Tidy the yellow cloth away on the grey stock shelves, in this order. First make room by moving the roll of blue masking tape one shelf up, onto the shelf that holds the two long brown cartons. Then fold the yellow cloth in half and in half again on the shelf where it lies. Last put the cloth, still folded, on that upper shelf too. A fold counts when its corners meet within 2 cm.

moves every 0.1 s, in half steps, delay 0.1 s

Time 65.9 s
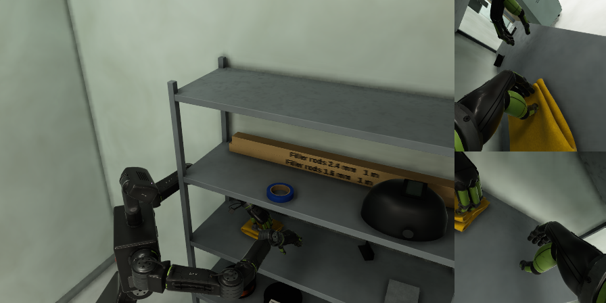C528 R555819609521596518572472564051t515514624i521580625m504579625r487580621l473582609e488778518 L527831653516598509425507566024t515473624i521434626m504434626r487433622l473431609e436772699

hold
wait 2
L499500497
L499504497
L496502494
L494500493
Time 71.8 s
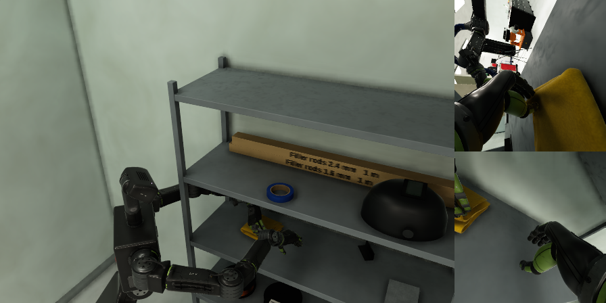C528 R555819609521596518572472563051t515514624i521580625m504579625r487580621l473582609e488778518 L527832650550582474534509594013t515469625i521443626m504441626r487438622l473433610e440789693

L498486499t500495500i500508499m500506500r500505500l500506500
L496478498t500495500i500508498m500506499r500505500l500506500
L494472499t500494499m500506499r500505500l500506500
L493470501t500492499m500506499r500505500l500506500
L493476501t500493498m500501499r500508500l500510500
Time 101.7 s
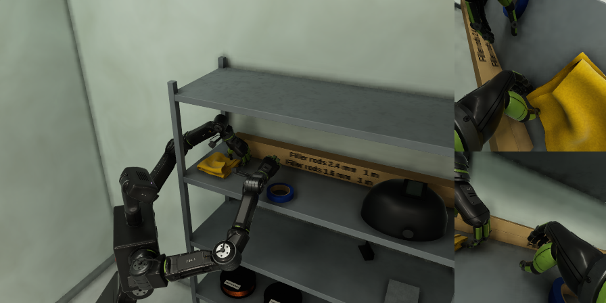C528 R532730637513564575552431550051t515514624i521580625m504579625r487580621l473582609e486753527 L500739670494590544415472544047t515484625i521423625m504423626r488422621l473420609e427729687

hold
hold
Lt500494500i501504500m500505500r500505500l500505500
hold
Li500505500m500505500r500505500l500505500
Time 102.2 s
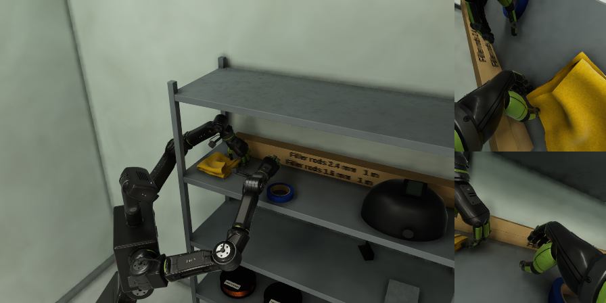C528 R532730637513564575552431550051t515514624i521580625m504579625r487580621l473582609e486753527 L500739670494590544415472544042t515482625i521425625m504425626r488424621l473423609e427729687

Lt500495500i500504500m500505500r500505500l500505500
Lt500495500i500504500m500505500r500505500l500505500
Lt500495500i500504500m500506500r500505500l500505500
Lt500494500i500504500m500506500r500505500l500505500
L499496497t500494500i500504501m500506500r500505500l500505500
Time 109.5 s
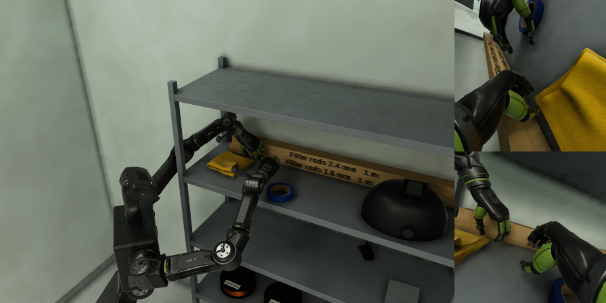C528 R532730637513564575552431550051t515514624i521580625m504579625r487580621l473582609e486753527 L518734671517592535424490564036t515479624i521428625m504429626r488429622l472426609e434731681

L449464492
L437468493
L436470495
L450476494
L465482495
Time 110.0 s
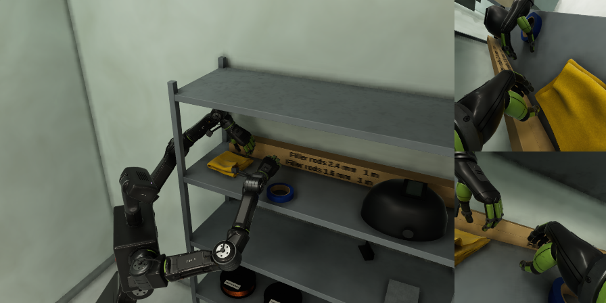C528 R532730637513564575552431550051t515514624i521580625m504579625r487580621l473582609e486753527 L506725669518592535424490564035t515478624i521429625m504429626r488429622l472426609e428727684

L483490494
hold
hold
hold
R501486494502500492500
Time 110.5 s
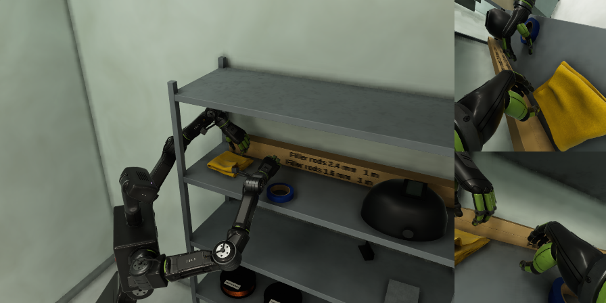C528 R532730637513564575552431550051t515514624i521580625m504579625r487580621l473582609e486753527 L502723669517592535424490564035t515478624i521429625m504429626r488429622l472426609e425727686

R506474487501502483500
R512464484502506477500
R516458483503508470500
R516464483502508468500
R514474484500506467500e496494489
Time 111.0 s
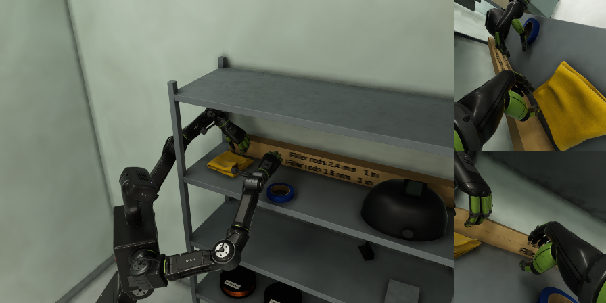C528 R535723635526560575541422548051t515514624i521580625m504579625r487580621l473582609e486751527 L501723669517592535424490564035t515478624i521429625m504429626r488429622l472426609e425726686

R510484487502506466500
R508490488502508466500
R508496488502508468500
R507496490502506468500e502508490
R507496490502506466500e502510490
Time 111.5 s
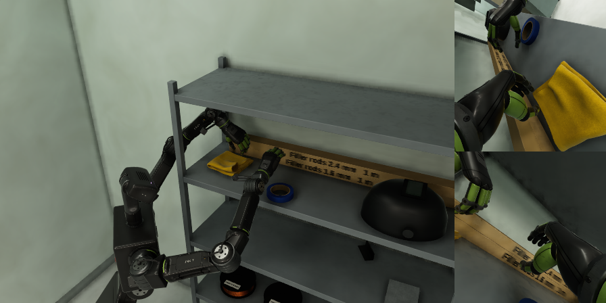C528 R540719631549548573518413545051t515514624i521580625m504579625r487580621l473582609e485751523 L501723669517592535424490564035t515478624i521429625m504429626r488429622l472426609e426727686

R507496490502508468500e504518495
R506500492501506470500e508528502
R506498492502506472500e509530504
R505498494503504479500
R503498495502502486500
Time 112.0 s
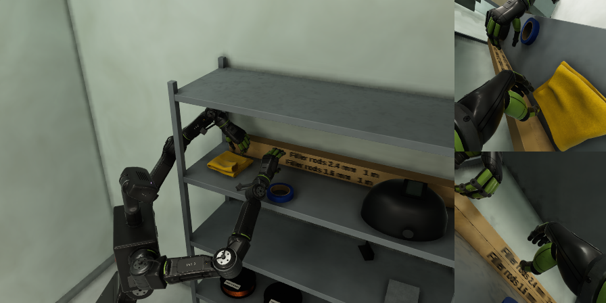C528 R543718629565530570495410544051t515514624i521580625m504579625r487580621l473582609e487757521 L501723669517592535424490564035t515478624i521429625m504429626r488429622l472426609e425726686

hold
R496498498499502497500
hold
R496498498500500500500
L494500495
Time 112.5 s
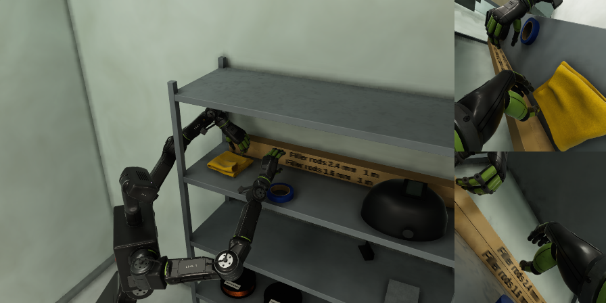C528 R544718629568526569489411544051t515514624i521580625m504579625r487580621l473582609e488760522 L501723669517592535424490564035t515478624i521429625m504429626r488429622l472426609e425726686

R499498497 L476506485497502497500
L460514473494506495500e467516538
L449522468494508495500
L449528468494508495500
L468534479495504496500
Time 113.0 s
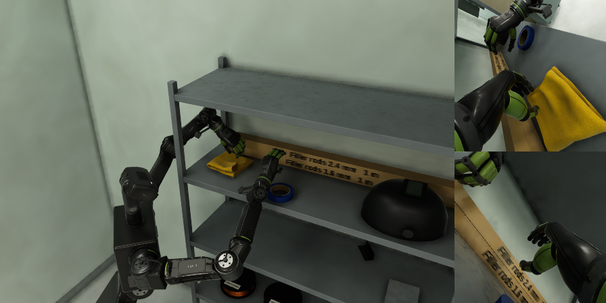C528 R544718629567526569489411543051t515514624i521580625m504579625r487580621l473582609e488760522 L495727664521593531426494567035t515478624i521429625m504429626r488429622l472426609e419729693

L490536493498502499500
L507526508
L517512516
L518504519
L515500520
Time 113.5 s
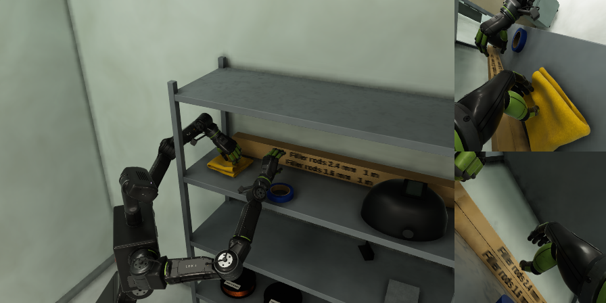C528 R544718629567526569489411544051t515514624i521580625m504579625r487580621l473582609e487759522 L493734664524593529428497569035t515478624i521429625m504429626r488429622l472426609e417735698

L513500519
L512498517
L507498508
L502498501
hold
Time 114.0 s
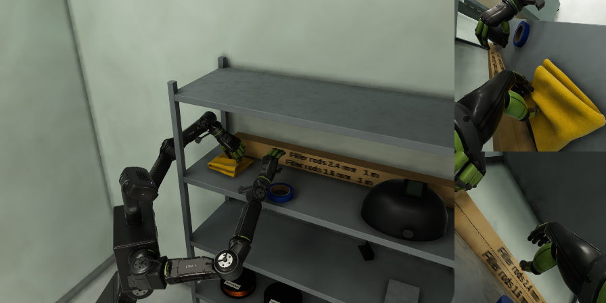C528 R544718629567526569489411544051t515514624i521580625m504579625r487580621l473582609e487760522 L497735669523593529428497569035t515478624i521429625m504429626r488429622l472426609e418736698

hold
L491496487497502503500
L486496478492506507500
L484496473491506511500
L483498470490506513500
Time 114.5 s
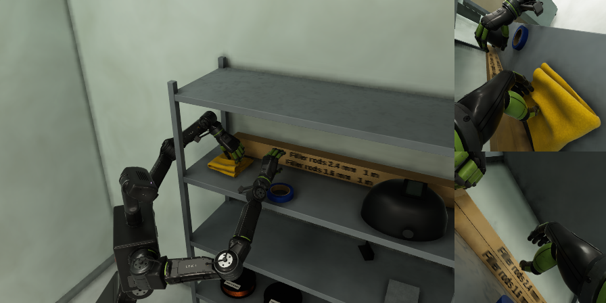C528 R544718629567526569489411544051t515514624i521580625m504579625r487580621l473582609e488760522 L495735666521595525430497571035t515478624i521429625m504429626r488429622l472426609e419735698

L481498469489506510500
L481496469489506510500
L481496469491508511500
L485494471491506511500
L489480482492504507500
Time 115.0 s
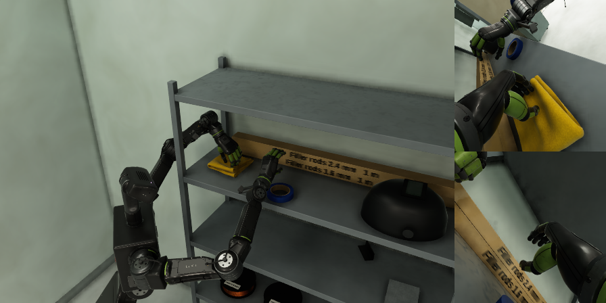C528 R544718629567526569489411544051t515514624i521580625m504579625r487580621l473582609e488760522 L490734658512598515435497576035t515478624i521429625m504429626r488429622l472426609e421735696

L493462492496504505500
L496448500
L497444501499500502500
L497450501
L498462499
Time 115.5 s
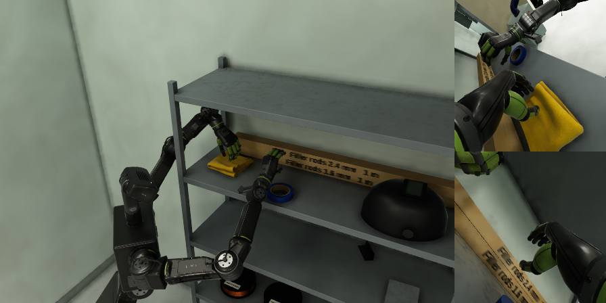C528 R544718629567526569489411543051t515514624i521580625m504579625r487580621l473582609e487760522 L489723657508599511436497577035t515478624i521429625m504429626r488429622l472426609e424729690

L498480499
L498492499
hold
hold
R486490478499502506500t500494500i500505500m500506500r500506500l500505500 L484494521494500495500t500506500i500494500m500494500r500493500l500494500
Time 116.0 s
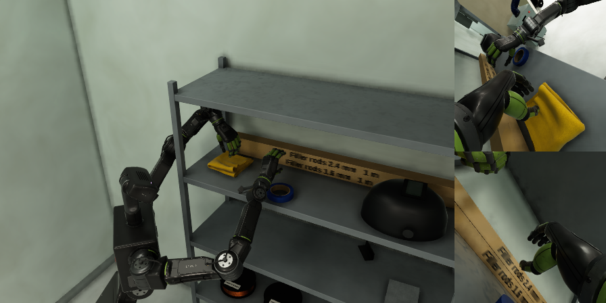C528 R544718629567526569489411544051t515514624i521580625m504579625r487580621l473582609e488760522 L489720658508599511436497577035t515478624i521429625m504429626r488429622l472426609e425726686

R473484454497504512500t500493500i500507500m500507500r500508500l500507500 L469488548485502489500t500518500i500482500m500482500r500487500l500482500
R458474432496506518500 L454482571476502485500t500519500i500481500m500481500r500481500l500482499
R451472420494508522500m500503500 L445478585473502483500t500514500
R451474411494508523500 L439478589472502480500r500492499
R455482407494506523500 L438480586472504480500
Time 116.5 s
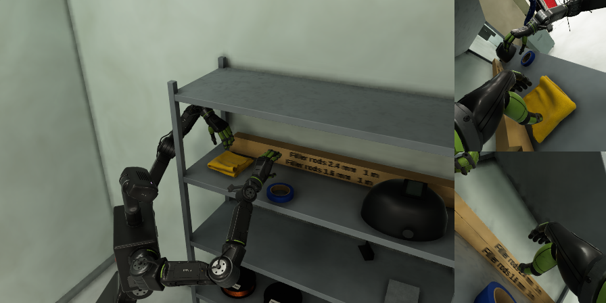C528 R535713614566537565504412546064t515507624i521586625m504586625r487587621l473589609e484754509 L480716674520598493438518576073t515497624i521409625m504409626r488409622l472407608e416732697

R458488404494506523500 L430484580473504483500l500499500
R461494403494506523500 L424486570474502484500
R463498404494506522500 L413488559476502485500
R465502404495506520500 L406492551478502485500
R470506411494506517500 L406496542480502486500
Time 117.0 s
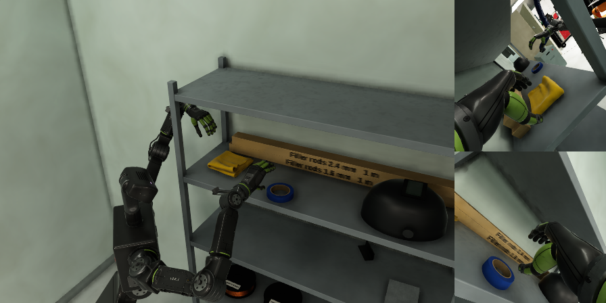C528 R525712588561554559526417550065t515507624i521587625m504587625r487588621l473589609e472749489 L460712694535588469445547570075t515498624i521409625m504409626r488408621l472408608e401743709

R475506420495506515500 L413498535481502489500
R481504441496504514500 L435498525485502493500
R488504459498502510500 L458498516491502496500
R495504478 L480498506
hold
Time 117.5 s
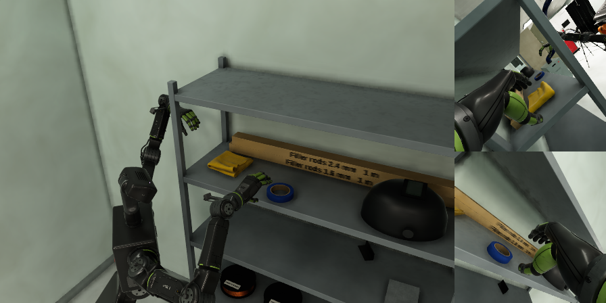C528 R519714572556562555537422551065t515507624i521587625m504587625r487588621l473589609e464752478 L442712701542580457451560563075t515498624i521409625m504409626r488408621l472408608e390752714

L499496497
hold
hold
hold
hold
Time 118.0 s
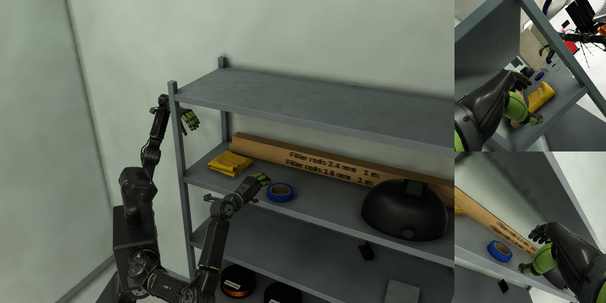C528 R519715572556562555537422551065t515507624i521587625m504587625r487588621l473589609e464752477 L443712701542580457451560563075t515498624i521409625m504409626r488408621l472408608e389752714

hold
hold
hold
hold
hold
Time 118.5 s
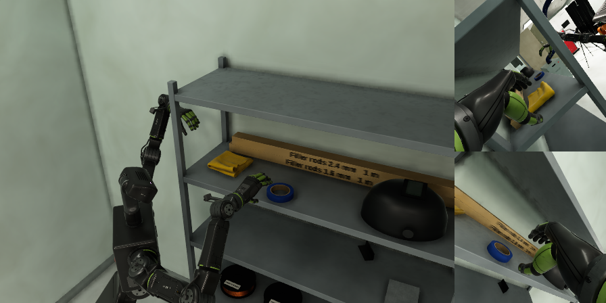C528 R519715572556562555537422551065t515507624i521587625m504587625r487588621l473589609e464752477 L443712701542580457451560563075t515498624i521409625m504409626r488408621l472408608e389752714

done
